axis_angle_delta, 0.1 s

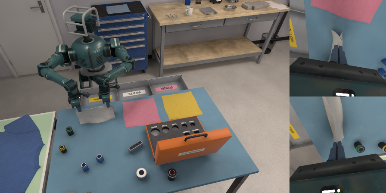R 579 -98 918, 0 0 -100, 100 -2 0, 2. L 582 90 919, 0 0 -100, 100 -1 0, 2. Base. Camera 1534 167 1857, -71 13 -69, 21 98 -3

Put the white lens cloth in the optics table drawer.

right position: -0.5 0.1 1.6; rotation: 0.03 -0.11 0.99 0.5; gripper: 0.1
left position: -0.7 0.1 1.6; rotation: 0.13 0.81 0.56 0.1; gripper: 0.1
